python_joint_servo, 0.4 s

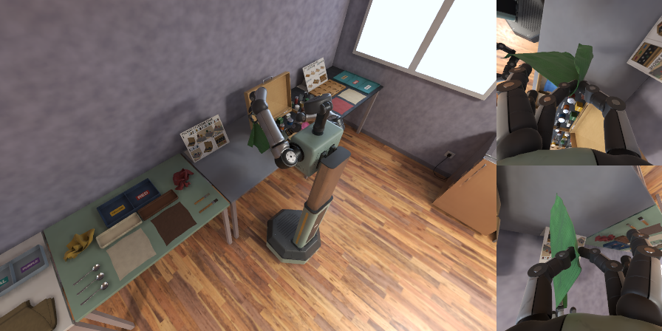R joints 52 48 -64 141 -66 -46 25, 441 -46 311, 52 47 -72, -67 74 0, 0, tips 0 -12 143, 23 77 145, 0 4 144, -23 77 145. L joints 125 -4 -132 68 -61 48 2, 618 11 436, 0 0 -100, 94 35 0, 0, tips 0 7 144, 23 -77 145, 0 -6 149, -23 -78 145. Torso joints 894. Base. Camera -487 985 1618, 50 -41 -76, -64 -77 -1
right.servo_j([0.914, 0.830, -1.111, 2.463, -1.153, -0.797, 0.436])
right.gripper.move(0.000)
right.move_thumb(0.000, -0.012, 0.143)
right.move_index(0.023, 0.077, 0.145)
right.move_middle(0.000, 0.004, 0.144)
right.move_ring(-0.023, 0.077, 0.145)
left.servo_j([2.183, -0.074, -2.301, 1.186, -1.071, 0.844, 0.028])
left.gripper.move(0.000)
left.move_thumb(0.000, 0.007, 0.144)
left.move_index(0.023, -0.077, 0.145)
left.move_middle(0.000, -0.006, 0.149)
left.move_ring(-0.023, -0.078, 0.145)
torso.move(0.894)
base.move(0.000, 0.000, 0.000)

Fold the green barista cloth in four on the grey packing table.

right.servo_j([1.131, 0.717, -1.232, 2.465, -1.392, -0.694, 0.799])
right.move_thumb(0.000, 0.005, 0.134)
right.move_index(0.023, 0.077, 0.146)
right.move_middle(0.000, -0.019, 0.130)
right.move_ring(-0.023, 0.078, 0.145)
left.servo_j([2.167, -0.058, -2.297, 1.211, -1.054, 0.809, -0.268])
left.move_thumb(0.000, -0.014, 0.133)
left.move_index(0.023, -0.078, 0.145)
left.move_middle(0.000, 0.030, 0.125)
torso.move(0.893)
